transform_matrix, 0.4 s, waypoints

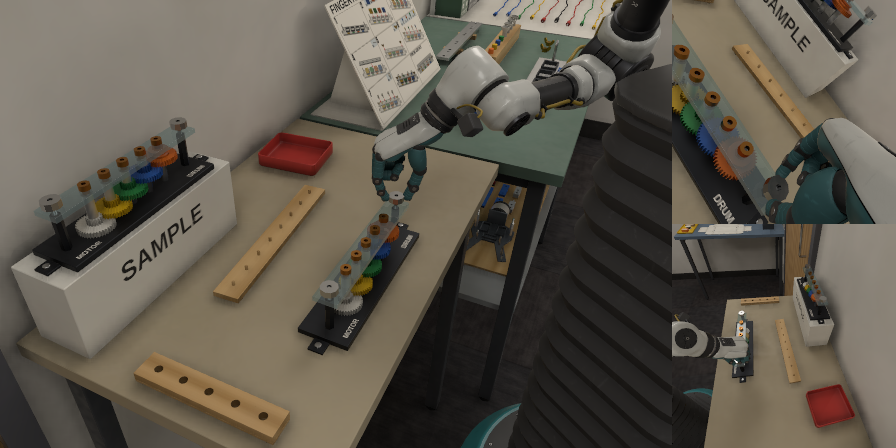R 307 -348 93, 0 0 -100, 87 -49 0, 11, tips 13 27 125, 16 63 125, 7 44 73, -10 40 66, -21 40 60. Base. Camera 765 300 608, -38 -71 -59, -88 47 0
matrix: 0.491 0.871 -0.003 0.307 0.871 -0.491 -0.004 -0.348 -0.005 -0.001 -1.000 0.093; gripper: 0.011; thumb: 0.013 0.027 0.125; index: 0.016 0.063 0.125; middle: 0.007 0.044 0.073; ring: -0.010 0.040 0.066; little: -0.021 0.040 0.060
base: 0.000 0.000 0.000

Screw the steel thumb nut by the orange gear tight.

matrix: 0.491 0.871 -0.003 0.307 0.871 -0.491 -0.004 -0.347 -0.004 -0.001 -1.000 0.093; gripper: 0.018; thumb: 0.013 0.023 0.125; index: 0.018 0.067 0.126
